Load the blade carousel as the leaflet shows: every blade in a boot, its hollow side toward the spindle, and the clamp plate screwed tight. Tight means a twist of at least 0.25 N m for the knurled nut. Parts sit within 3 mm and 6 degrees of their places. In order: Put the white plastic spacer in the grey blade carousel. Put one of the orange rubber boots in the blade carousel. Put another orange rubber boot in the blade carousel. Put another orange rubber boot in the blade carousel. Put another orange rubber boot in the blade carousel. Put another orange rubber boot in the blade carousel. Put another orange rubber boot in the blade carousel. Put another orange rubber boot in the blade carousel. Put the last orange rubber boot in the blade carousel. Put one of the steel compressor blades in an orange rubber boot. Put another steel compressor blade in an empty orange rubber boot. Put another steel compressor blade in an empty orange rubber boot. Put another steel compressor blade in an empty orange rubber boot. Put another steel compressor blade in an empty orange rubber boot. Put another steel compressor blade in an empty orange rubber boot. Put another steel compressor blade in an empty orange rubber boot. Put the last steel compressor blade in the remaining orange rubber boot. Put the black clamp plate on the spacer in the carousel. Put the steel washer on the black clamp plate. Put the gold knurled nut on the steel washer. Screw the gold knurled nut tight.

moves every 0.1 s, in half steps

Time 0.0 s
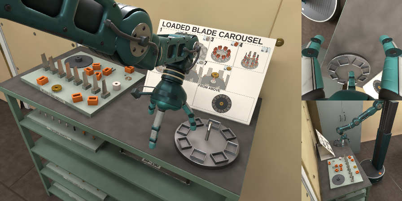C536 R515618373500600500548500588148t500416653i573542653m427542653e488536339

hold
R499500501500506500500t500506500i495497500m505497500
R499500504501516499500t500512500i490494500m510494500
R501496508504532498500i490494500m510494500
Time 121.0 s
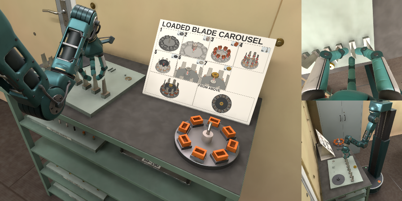C536 R449611432500600500520500402019t500482653i516509652m485509653e433590364

Rt500506500i496498500m504497500
Rt500506500i496498500m505497500
Rt500506500i496498500m504497500
Rt500506500i496498500m505497500
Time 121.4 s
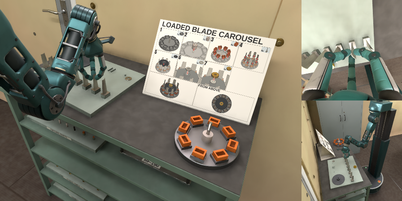C536 R449611432500600500520500402007t500489653i512507652m490506653e433590364

Rt500506500i496498500m505497500
Rt500501500i500500499m505497500
Rt500510495i488493493m512493493
R499500499t500518488i476486483m522487483
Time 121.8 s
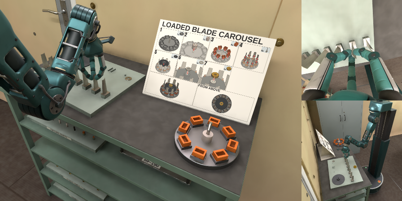C536 R449611432500600500520500402002t500492653i511507652m493504653e433590364

R497496500t500525482i468481474m529483473
R499488501t500523484m528484475
R500480500
R501472501m527485476
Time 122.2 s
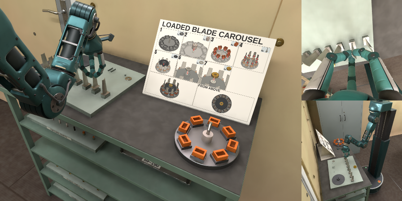C536 R448608432500600500520500402000t500494651i510506652m494503652e433590365

R505460507501502501500i470482475m527485476
R512446513501504501500
R522440517501508501500
R533438514501510501500
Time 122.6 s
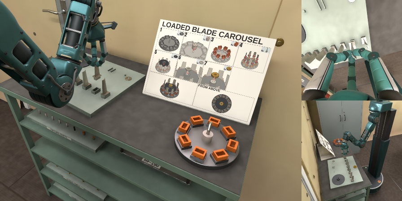C536 R452596435499600501516501401000t500494651i510506652m494503652e437586372

R546440506501512501500
R559444494501516501500
R571456483501518501500m527486476
R582468471500518500500m528486476
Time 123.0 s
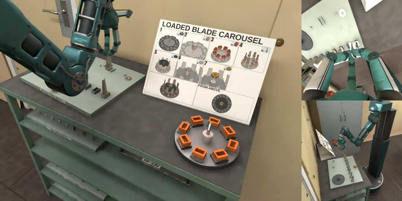C536 R463586434499600503506503400000t500494651i510506652m494503652e445581378

R591482460499518499500m528486476
R599494449499520499500m528486476
R605504441499522499500m528486476
R611510438499520499500t501521485i470482475m528486476
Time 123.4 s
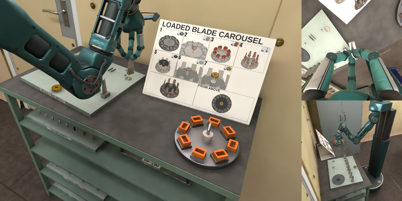C536 R487585422499600502489502401000t500494651i510506652m494503652e456579374

R611514438499520499500t501521485i470482475m528486476
R607518437498520496500t501521486i470482475m528486476
R602526436498520496500t501521486m528487476
R602534436497518497500t501521486m528487476
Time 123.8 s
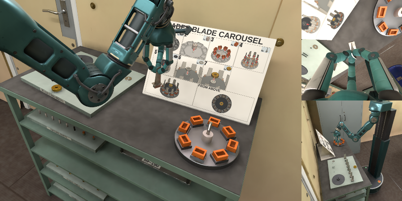C536 R508589410500600501476501403000t500494651i510506652m494503652e465578366

R601536437497516497500t501521486m528487476
R598536437497516497500t501521486m528487476
R591534442497516495500t501521486m528487476
R581530451497512495500t501521486m528487476
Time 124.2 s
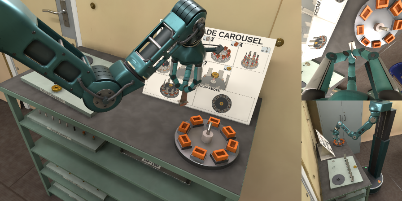C536 R531598395502600499463499407000t500494651i510506652m494503651e472576358

R566526462498510496500t501521486m528487476
R551522470498508496500t501521486m528487476
R533518481t501521486i470482475m528488476
R515508492499502499500t501521486i470482475m528488476
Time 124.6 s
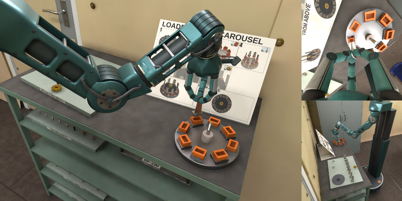C536 R541602389503600497459499409000t500494651i510506652m494503651e476574355

Rt501521486i470482475m528488476
Rt501521487i470482475m528488477
Rt501521487i470482475m528488477
Rt502521487i470482475m528488477
Rt502521486i470482475m528488477
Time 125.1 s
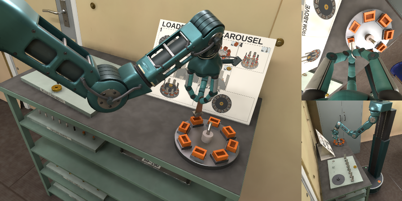C536 R541602389503600497459499409000t500494651i510506652m494503651e476574355

R501502501500504500500t502521486i470482475m528488477
R503508503499508501500t502521486i470482475m528488477
R503510503499510501500t502521486m528488477
R504508504499512501500t502521486i470482474m528488477
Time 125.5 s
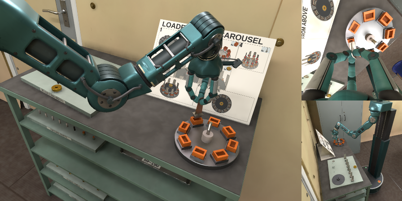C536 R542603389502600496455498411000t500494651i510506652m494503651e476574356

R503510503t502521486i470482474m528488477
R501510501t502520487i470482475m528489478
R500512500500502500500t502520487i470482475m528489478
R500510500t502520487i470482475m528489478
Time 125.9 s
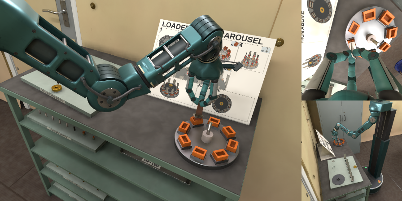C536 R542606390501600496451497413000t500494651i510506652m494503651e476574356

R500512500t502520487i470482475m528489478
R500514500t502520487i470482475m528489478
R500514500t502520487i470482475m528489478
R500508500t502520487i470481475m528489478
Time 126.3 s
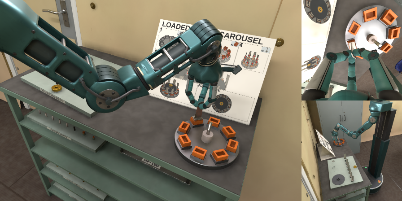C536 R542608390501600496451497413000t500494651i510506652m494503651e475575356

Rt502520487m528489478
Rt502520487i470481474m528489478
Rt502520487i470481474m528489478
Rt502517489i473484479m524489482
Rt501507496i488492493m511496494
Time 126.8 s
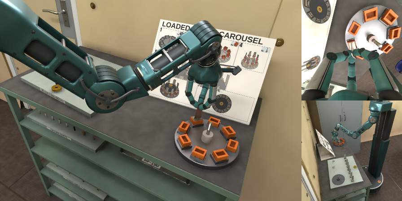C536 R542609390501600496451497413001t500493651i511506652m494503652e475575356

R500500500t500499500i500500501m499500500
Rt500499500i501500500
Rt500499500i501501500m499501500
R500500500t500498500i501501499m499501500
R500496500t500495499i503502499m496502499
R500486500t500487500i509505500m489507500
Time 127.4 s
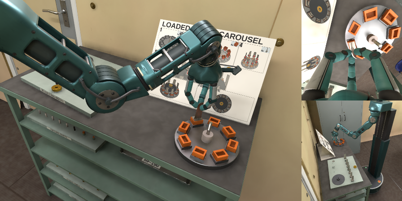C536 R542608390501600496451497413007t500490652i513508652m491505652e475575356

R500478500t500487500i510506500m488507500
R489470504500496500500t500490501i506504500
R474464509501492501500i501501500
R456464517501486501500
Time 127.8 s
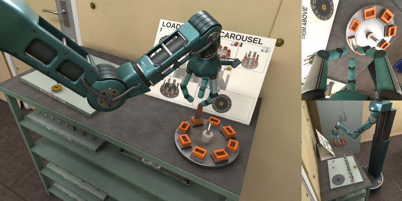C536 R540603390502600496453497412030t500477652i522513652m481511652e475574357

R439470526501482501500
R424478537501478501500
R411484547503472503500
R400488556502468504500
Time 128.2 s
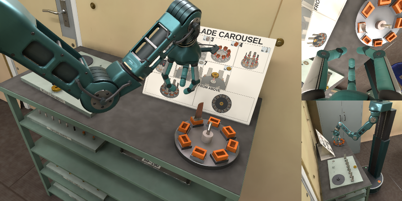C536 R524597398502600498469499405031t500477652i520512652m479512652e469578359

R393490560502466504500
R390492561501464501500
R388492561501460501500
R388494561503458503500
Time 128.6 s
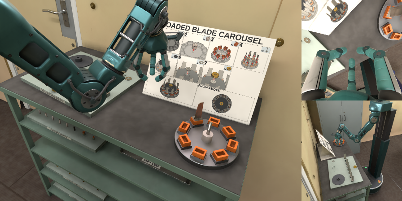C536 R500595411501600500496500400031t500477652i520512652m479512652e460582365

R388498564503456503500
R386502565503452503500
R388506564500452503500
R385506564501452501500
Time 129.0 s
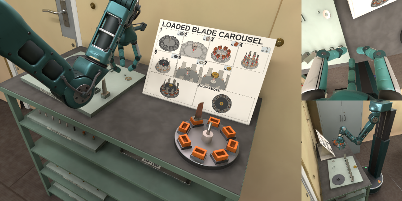C536 R476595424501600501530501405031t500477652i520512652m479512652e451583370

R384506565501450501500
R383508562501450501500
R389508559501450501500
R396508555501450501500
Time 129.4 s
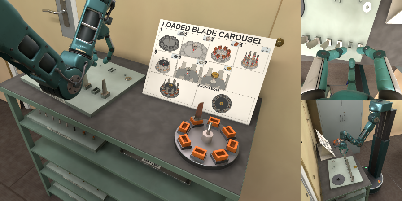C536 R454597436500600501559501419031t500477652i520512652m479512652e441583378

R399508547500452500500
R406508543499456501500
R413508538499458501500
R426512536500462500500
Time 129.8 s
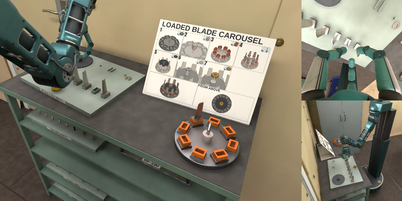C536 R430599447500600500585500448031t500477652i520512652m479512652e434579385

R439518529500466500500
R455522521500474503500
R468522515500480503500
R483514507501488501500
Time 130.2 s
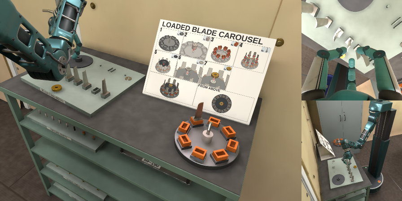C536 R420603452500600500594500467031t500477652i520512652m479512652e429577389

hold
hold
R500500500500500500500
hold
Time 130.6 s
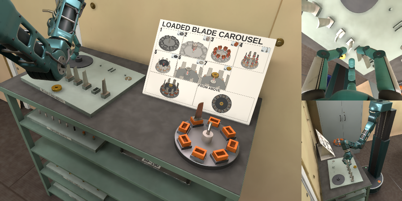C536 R419604452500600500595500469031t500477652i520512652m479512652e429577389

hold
R501506499
R500512497
R498520496499498499500
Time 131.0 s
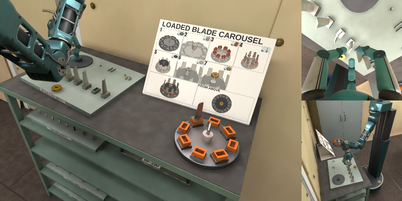C536 R419606452500600500595500469031t500477652i520512652m479512652e429578388

R499526499
R497526500
R497520500
R499512499
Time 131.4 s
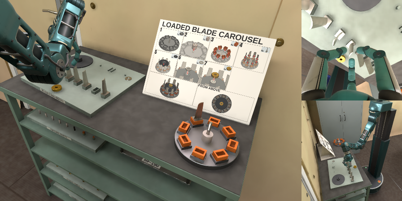C536 R418610452500600499595500470031t500477652i520512652m479512652e428579387

R500504500
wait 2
Rt500501500i499500500
Rt500505500i496498500m503498500
hold
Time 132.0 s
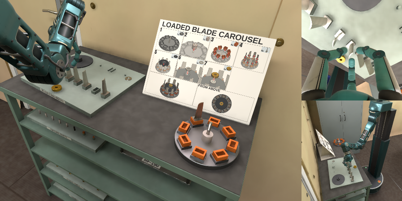C536 R418611452500600499595500470027t500479652i519511652m480511652e428579387

Rt500505500i496498500
Rt500505500i496498500m503498500
Rt500505500i496498500m503498500
Rt500505500i496498500
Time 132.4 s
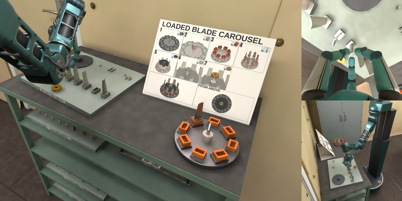C536 R418611452500600500595500470017t500485652i515508652m484509652e428579387

Rt500505500i496498500m503498500
Rt500505500i496498500m503498500
Rt500505500i496498500m503498500
Rt500501500i499500500m500500501
Rt500508495i490494494m510494495
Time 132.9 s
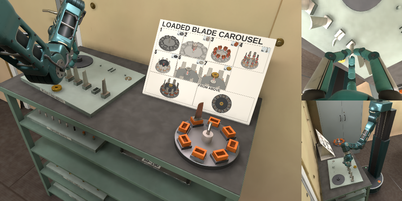C536 R418611452500600500595500470011t500489653i512507653m486508653e428579387

R501500499t500518489i478488485m521488486
R501496499t500525483i470483475m530483476
R500488500t500526483i474485479m525486480
R500478500t500526483i478487481m520488484
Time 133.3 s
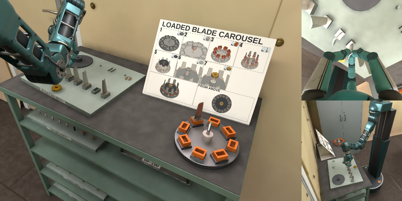C536 R418610452500600500595500469001t500488653i506503650m493504648e428579387

R500468500i479487483m518489486
R503456505501506501500i479486483m518489487
R509446514503514503500i479486483m517488487
R522436514504524504500i480486483m517488487
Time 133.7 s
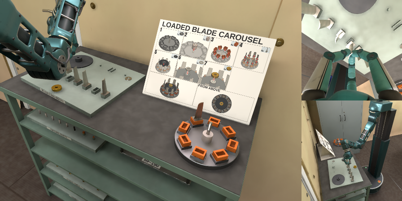C536 R419601453499600501594501465001t500488653i506503650m493504649e429576390

R536434508506532502500i480485483m517488487
R552440498506538502500i480485483m516487487
R566450489504542504500t500527482i481485483m516487487
R581458478504546504500i481484483m516487487
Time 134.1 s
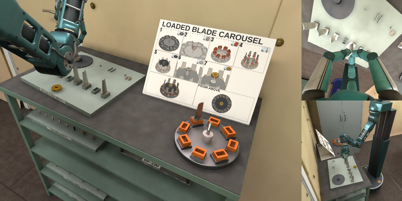C536 R430588454498600505581505441001t500488653i506503650m493504649e435575391

R592464469503550503500i481484483m516486487
R601472458502554504500i482483483m515486487
R607478451502556504500t500528482i482483483m515486487
R613484442500558503500i482483483m515486487
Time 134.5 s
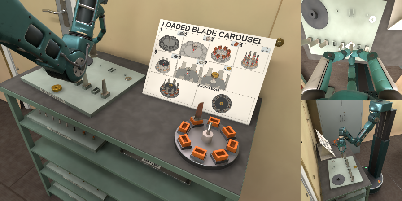C536 R451581445497600509551509415001t500488653i506503650m493504649e445576386

R615486436500560503500i482483483m514486487
R614490435500558503500t500528481i483483483m514486487
R614494435499558501500i483482484m514486488
R611492435497556500500i483482484m513486488
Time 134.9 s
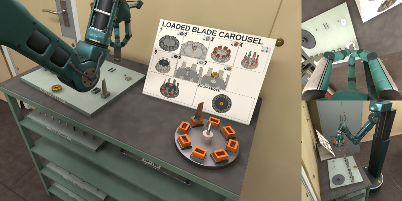C536 R476579432498599510510510401001t500488653i506503650m493504649e455577378

R609486434497554500500i483482484m513486489
R606484431496552502500i484482484m512485489
R603488426494550500500t500529481i484482484m512485489
R601494421494548500500i484482484m512485489
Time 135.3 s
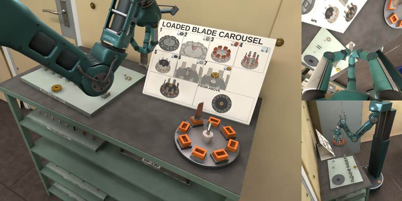C536 R497577419500600508475508404001t500488652i506503650m493504649e465575372

R600502420494544500500t500529480i484482484m511485489
R600504423493542499500i485481485m511485490
R602502427493540499500i485481485m511485490
R602506430494536498500i485481485m510485490
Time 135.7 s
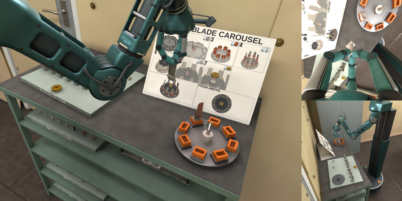C536 R521577400501600503441503419001t500488652i506503650m493504649e475572364

R602516433494532498500i486481485m510485490
R601530434494528498500i486481485m510485491
R602540436496526496500i486481486m509485491
R594550445497524497500t500530479i486481485m509485491
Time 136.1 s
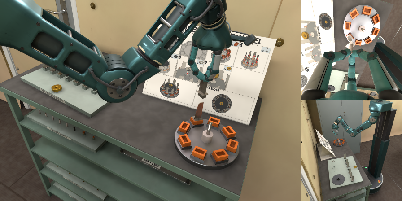C536 R543583385502600499425501434001t500488652i506503650m493504649e482568357

R584554457497520497500i487481485m508485491
R570556469497516497500i487480486m508485491
R558558479497512497500i487480486m508485492
R546554487500510497500i488480486m507485492
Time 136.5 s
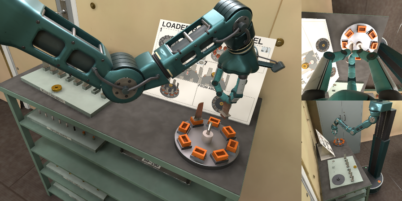C536 R559595377501600497417499445001t500488652i506503650m493504649e486565354

R534548495500508497500i488480486m507485492
R520530499i488480486m507484492
Ri488480486m506484492
Rt501530478i488480486m506484492
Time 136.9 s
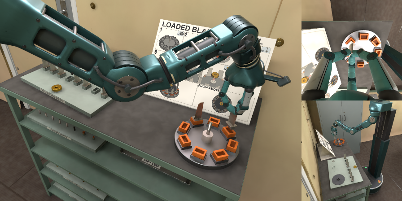C536 R564602376502600497415500448001t500488652i506503650m493504649e487564353

Ri489480487m506484493
Ri489480487m505484493
Ri489480487m505484493
R500502500i489480487m505484493
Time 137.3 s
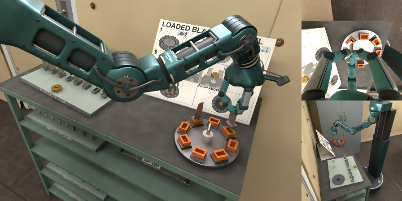C536 R564602376502600497415500448001t500488652i506503650m493504649e487564353

R501506499503500503500i489480487m505484493
R501510499504502504500t501531478i489480487m505484493
R504508498503502503500t501531478i489480487m505484493
R501510499502502504500t501531478i489480487m505484493
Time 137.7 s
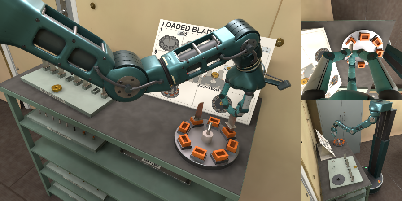C536 R565604376500600499414500449001t500488652i506503650m493504649e487564353

R501510499t501531478i489480487m505484493
R500512500t501531478i489480487m505484493
R500512500t501531478i489480487m505484493
R500512500t501531478i489480487m505484493
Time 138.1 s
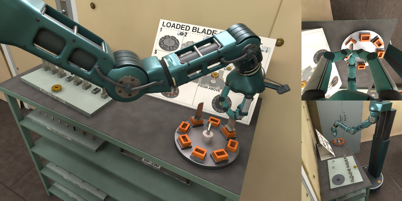C536 R565607375499600499414499449001t500488652i506503650m493504649e488564352

R500510500t501531478i489480487m505484493
R500510500t501531478i489480487m505484493
R500510500t501531478i489480487m505484493
R499506499t501531478i489481487m505484493
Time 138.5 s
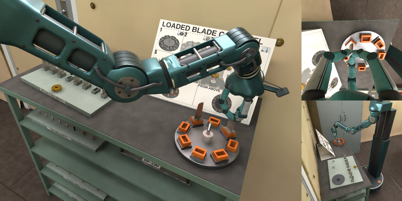C536 R565608375499600499414499449001t500488652i506503650m493504649e487564352

R497504500t501531478i489481487m505484493
Rt501531478i489481488m505484493
Rt501531478i489481488m505484493
R500500500500500500500t501531478i489481488m505484493
Rt501531478i489481488m505484493
Rt501531478i489481488m505484493
Rt501531478i489481488m505484493
Rt501527482i490484489m505487494
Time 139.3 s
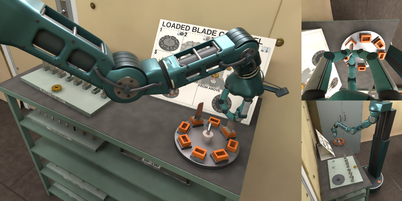C536 R565608375499600499414499449001t500488652i506503649m493504649e487564352

R501502501t500512494i495494496m502495498
R503504500t500499500i501500500m499500500
Rt500499500
Rt500499500i502501500m498501500
